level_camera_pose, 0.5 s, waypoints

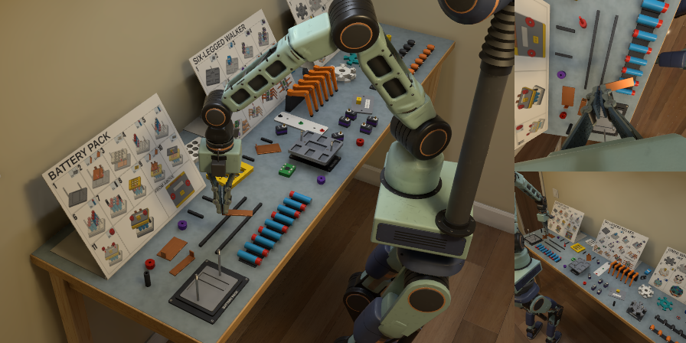R -79 1047 1212, 1 100 0, 100 -1 -6, 2. Base. Camera 1173, 0 61 79, 100 -1 0
R480762553501600500600499494002 B500500500

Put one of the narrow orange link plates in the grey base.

R469757525500600500589500454000
